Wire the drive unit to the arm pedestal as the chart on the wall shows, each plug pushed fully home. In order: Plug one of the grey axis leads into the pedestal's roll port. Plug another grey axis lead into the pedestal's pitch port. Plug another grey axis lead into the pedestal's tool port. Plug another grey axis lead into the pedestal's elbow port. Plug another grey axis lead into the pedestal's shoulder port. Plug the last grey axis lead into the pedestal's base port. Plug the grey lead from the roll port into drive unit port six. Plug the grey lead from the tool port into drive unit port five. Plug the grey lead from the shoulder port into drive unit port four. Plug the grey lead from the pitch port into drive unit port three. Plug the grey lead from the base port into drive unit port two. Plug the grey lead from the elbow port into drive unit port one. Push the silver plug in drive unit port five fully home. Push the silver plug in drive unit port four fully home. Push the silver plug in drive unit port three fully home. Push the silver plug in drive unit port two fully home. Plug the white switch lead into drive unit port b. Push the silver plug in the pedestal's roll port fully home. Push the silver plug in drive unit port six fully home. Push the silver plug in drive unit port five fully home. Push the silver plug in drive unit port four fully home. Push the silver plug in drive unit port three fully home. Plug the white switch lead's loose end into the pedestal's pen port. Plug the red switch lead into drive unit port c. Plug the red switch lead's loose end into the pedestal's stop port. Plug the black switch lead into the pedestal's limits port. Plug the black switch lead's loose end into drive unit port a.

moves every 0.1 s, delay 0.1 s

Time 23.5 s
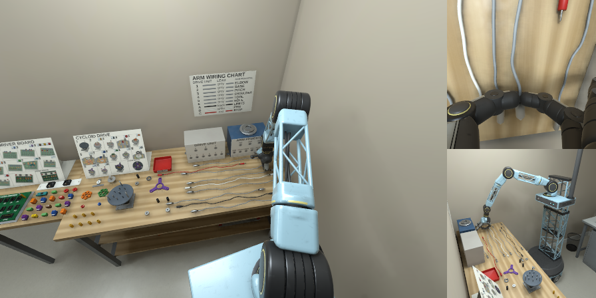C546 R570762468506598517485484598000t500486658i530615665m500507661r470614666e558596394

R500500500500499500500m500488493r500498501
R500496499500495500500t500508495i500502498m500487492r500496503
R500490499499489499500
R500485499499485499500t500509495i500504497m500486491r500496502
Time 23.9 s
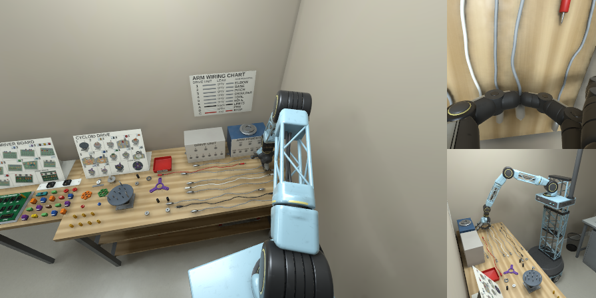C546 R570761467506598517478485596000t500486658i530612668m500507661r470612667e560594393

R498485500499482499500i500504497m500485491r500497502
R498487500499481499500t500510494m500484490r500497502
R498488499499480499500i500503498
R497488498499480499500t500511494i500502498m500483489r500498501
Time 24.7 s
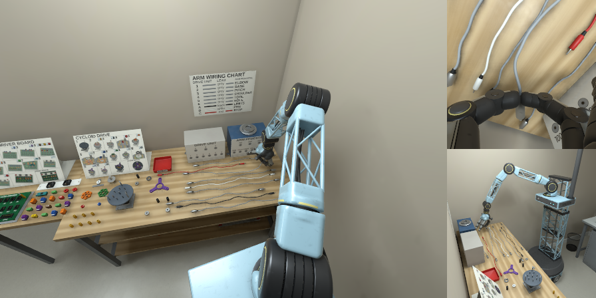C546 R567752466501599516431489572000t500486658i530614666m500507661r470607670e570587389

R489501498499480499500t500513492m500479486r500497502
R489504501499481499500i500496502
R492504505500481499500t500514491i500495503m500478484
R493505508500481499500i500495503m500477484r500498501
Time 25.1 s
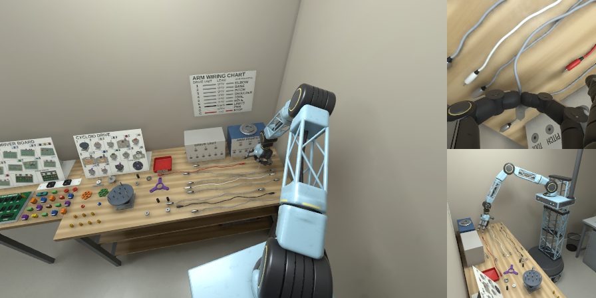C545 R563753466499599515416491553000t500486658i530607670m500507661r470604672e572589389

R495504510499481499500t500515491i500495503r500498501
R497504511499481499500t500515490i500496502m500476483r500497501e514517501
R498505512499481499500t500516490m500475482r500497501e513518501
R497504512500480499500i500497501e513518501
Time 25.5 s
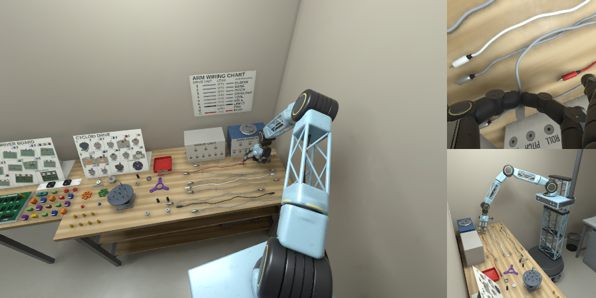C546 R561755471496599512403493525000t500487658i530601673m500507661r470600673e578596389

R497504512500481498500t500517489i500498501m500474481r500498501e512517500
R498504512500481498500i500498501m500473480r500498501e510518501
R499504512500481499500t500517488i500498501m500472479e508519502
R498504515500484499500t500518488r500498501e504519503
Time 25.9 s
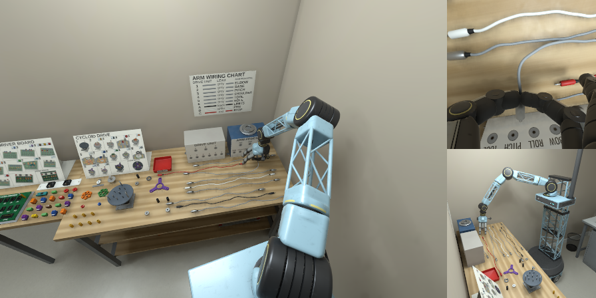C545 R560757475496599511400496501000t500487658i530599674m500507661r470599674e582602390

R496504519500488499500t500518487i500497501m500471478r500497501
R496503521500493499500i500497501r500497502
R496502520t500519487
R498500513i500499501
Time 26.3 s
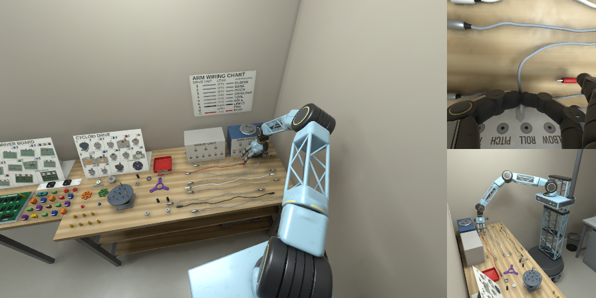C546 R559758482495599509401497486000t500487659i530596675m500507661r470596675e582610391

R499499506
hold
hold
R497501501499500500500
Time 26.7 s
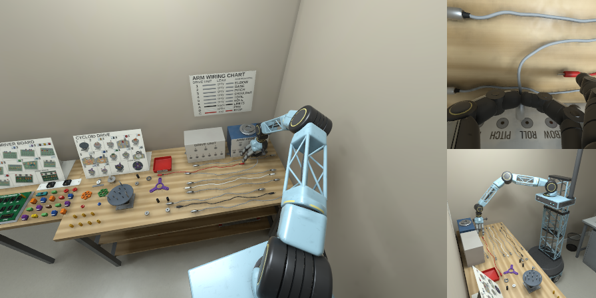C545 R558758485495599510401497486000t500487659i530595676m500507661r470595676e581613392

R494503502498499500500
R491504502498499500500
R492504502498499500500
hold
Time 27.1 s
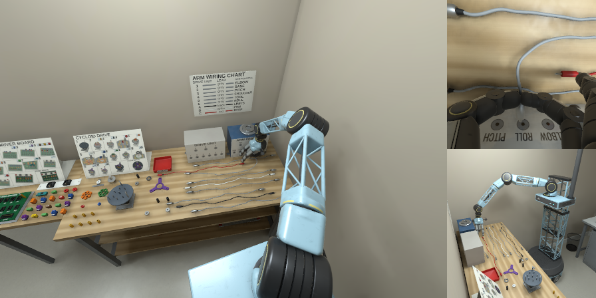C546 R556759485495600507401496485000t500487659i530595676m500507661r470595676e579615393

hold
hold
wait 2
R500500501500499500500
R500500503
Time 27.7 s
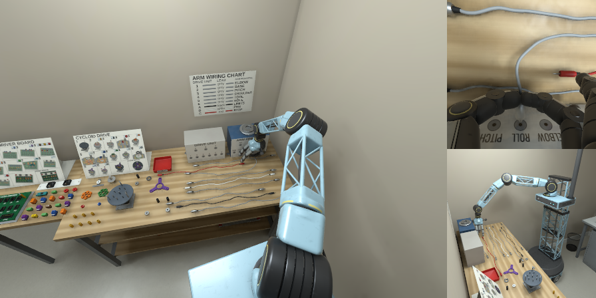C545 R555760486495600506401496485000t500487659i530595676m500507661r470595676e578616393

R499500504
R499500504
R499500504
R499500505
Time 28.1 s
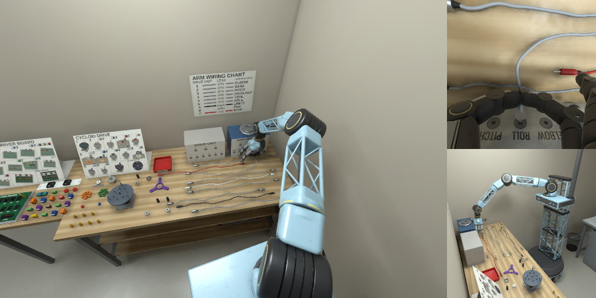C546 R555760487495600506401496484000t500487659i530595676m500507661r470595676e578618394

hold
hold
R500498502
hold
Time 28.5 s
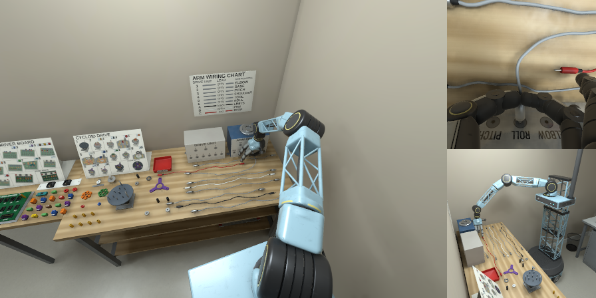C545 R555760488495600506401496484000t500487659i530595676m500507661r470595676e577619394

hold
R499497502502499500500
R498495503504498500500
R497493503504498500500
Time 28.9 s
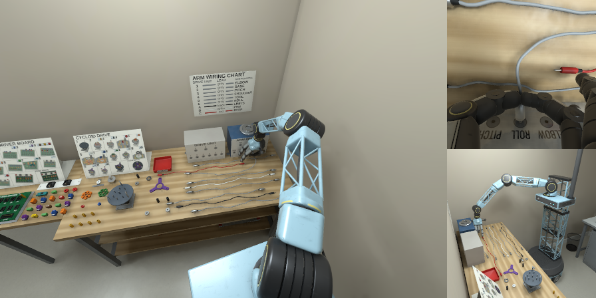C545 R555760488495600507401496483000t500487659i530595676m500507661r470595676e577618394

R497493504504498500500
R497493506504499500500
R497493508t500520486i500499500m500470477r500499500
R497493509502499501500
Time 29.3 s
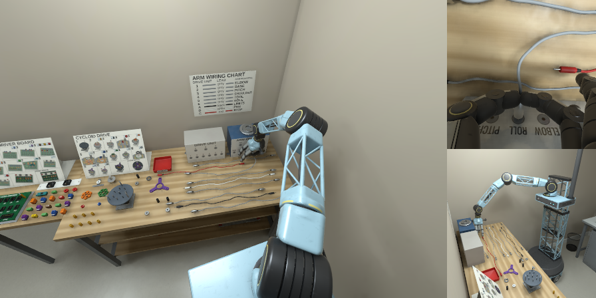C545 R554758488495599512402497481000t500487659i530595676m500507662r470595676e578615393

R497494510
R498495509
R498495509502500500500
hold
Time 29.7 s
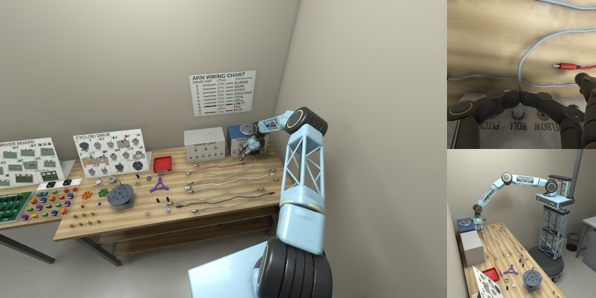C545 R554758489494599511402497480000t500486660i530594676m500507662r470594676e578616394

hold
R499498505t500519487i500503499m500473479r500503499
R500499501t500508493i500513493m500487489r500514493
R500500501t500496498i500525485m500505496r500526484
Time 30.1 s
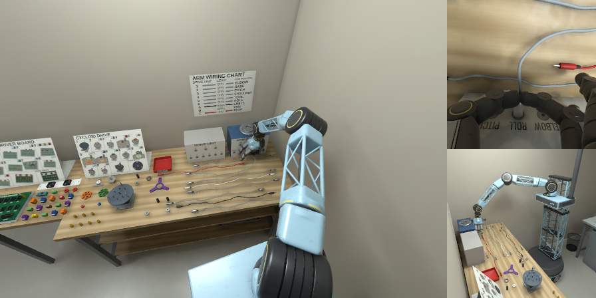C545 R554758489494599512402497481000t500486660i530594676m500507662r470595676e578615394

Rt500492500m500512498r500522486
R499499501t500491500i500515490m500514499r500516489
Rt500492500i500509493m500510501r500509493
Rt500494499i500507495m500504501
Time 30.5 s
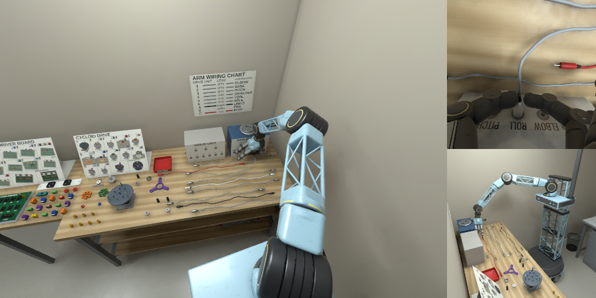C545 R554758489494599513402497480011t500481659i530618662m500516660r470619662e578615393

R500499499t500499499
R500495498t500501499m500499500
R501490496t500502500
R502483491
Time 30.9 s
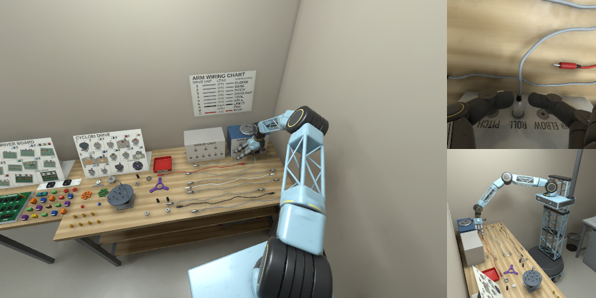C546 R554757489494599513402497480019t500477658i530624658m500520660r470625657e578614393

R503479483i500502498
R506484471
R509494462499501500500
R511500462499505500500
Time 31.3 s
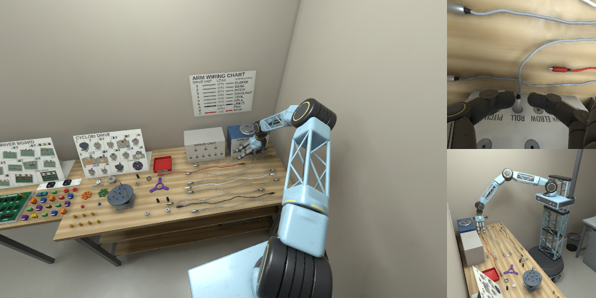C545 R556750480495599514402497480017t500478658i530623659m500519660r470625657e582600389

R509500470499511500500
R506500479499516501500
R504500485499519501500
R505500488499520501500
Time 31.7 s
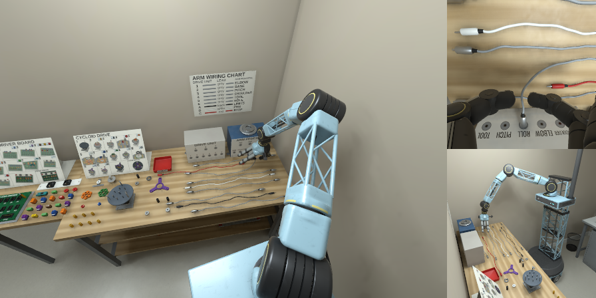C545 R559750469496599514400496497017t500479658i530623659m500519660r470625657e580592387

R504499490499520500500
R505500490499520500500
R506500491499520500500
R508500491499520501500e492494500
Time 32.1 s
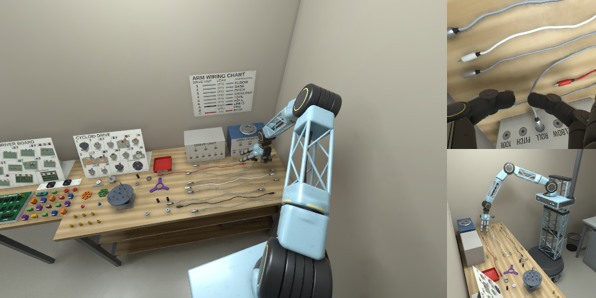C545 R561750465499599514404496526017t500479658i530623659m500519660r470625657e574587387

R509499493499520501500e493495500
R510500495499520500500e492496501
R511500497499520500500e491497502
R510501499500520500500
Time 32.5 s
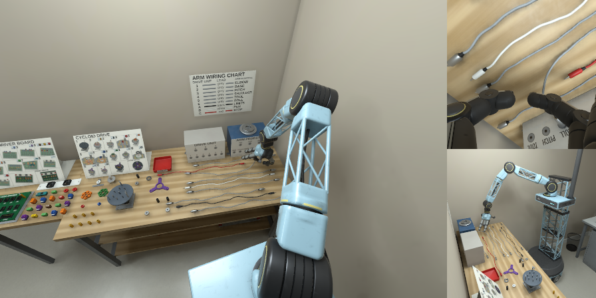C545 R565750463502599513413495549017t500479658i530623659m500519660r470625657e572586388

R511501500500520501500
R511503500499520501500
R510505500499520500500
R508507499499520500500
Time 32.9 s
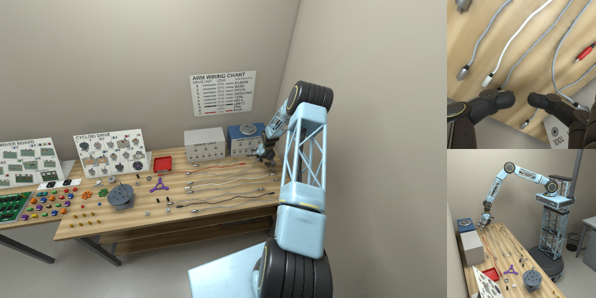C545 R570751462504599511434495575017t500479658i530623659m500519660r470625657e568586389

R506508499500520500500
R506510498500520500500
R504511499500520500500
R502511499500520501500
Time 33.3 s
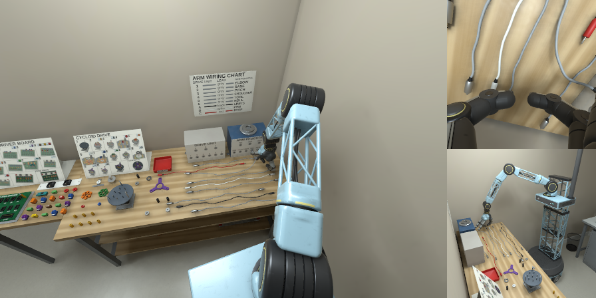C545 R572754462507599509454495589017t500479658i530623659m500519660r470625657e564588391

R502510498500520501500
R502510498499520501500
R502512498499518500500
R501515498500512500500
